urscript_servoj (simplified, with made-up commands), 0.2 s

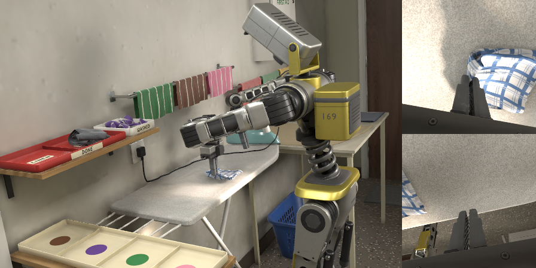R joints 86 49 -96 99 95 -88 -131, 412 -230 967, -21 0 -98, 1 -100 -1, 4. L joints 74 12 -89 83 75 -86 72, 443 -2 918, 0 0 -100, 1 -100 0, 3. Torso joints 482. Base. Camera -519 1483 1513, 55 -80 -24, -84 -54 -10
right: servoj([1.4954, 0.8631, -1.6835, 1.7279, 1.6583, -1.5442, -2.2906])
right: rq_move(246)
left: servoj([1.2892, 0.2094, -1.5557, 1.4483, 1.3057, -1.4933, 1.2527])
left: rq_move(247)
set_torso([0.482])
set_base([0.000, 0.000, 0.0000])

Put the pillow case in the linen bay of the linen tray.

right: rq_move(239)
left: servoj([1.2947, 0.2106, -1.5501, 1.4532, 1.3108, -1.5014, 1.2549])
left: rq_move(253)
